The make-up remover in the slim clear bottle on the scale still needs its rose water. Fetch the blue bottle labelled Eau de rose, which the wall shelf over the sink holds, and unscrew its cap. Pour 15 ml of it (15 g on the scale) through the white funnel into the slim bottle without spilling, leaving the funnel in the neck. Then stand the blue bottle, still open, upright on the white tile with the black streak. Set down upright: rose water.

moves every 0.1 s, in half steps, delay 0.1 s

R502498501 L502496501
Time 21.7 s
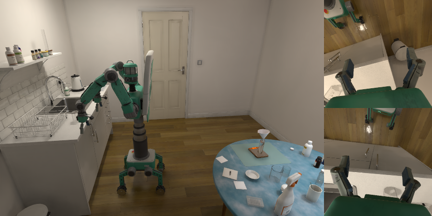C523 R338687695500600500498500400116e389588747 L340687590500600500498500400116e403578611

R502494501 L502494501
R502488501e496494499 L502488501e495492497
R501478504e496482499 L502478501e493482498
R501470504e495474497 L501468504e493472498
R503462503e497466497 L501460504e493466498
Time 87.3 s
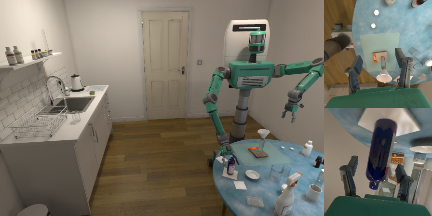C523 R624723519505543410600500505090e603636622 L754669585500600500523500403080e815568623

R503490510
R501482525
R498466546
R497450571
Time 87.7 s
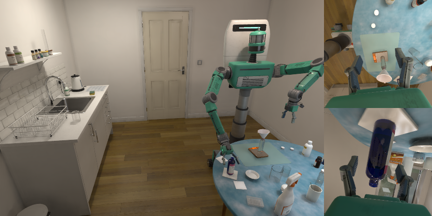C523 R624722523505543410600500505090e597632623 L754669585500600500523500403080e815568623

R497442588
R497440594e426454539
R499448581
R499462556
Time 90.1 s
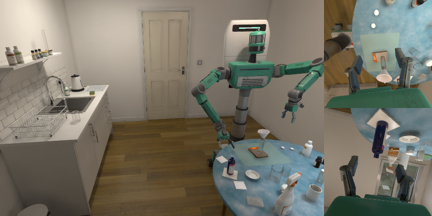C523 R623707546505543410600500505090e579619632 L754669585500600500523500403080e815568623

hold
hold
hold
hold
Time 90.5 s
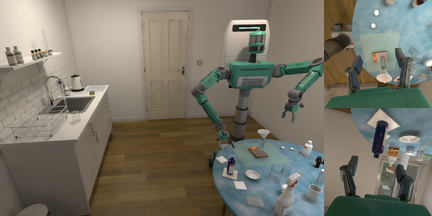C523 R623707546505543410600500505090e579619632 L754669585500600500523500403080e815568623

done
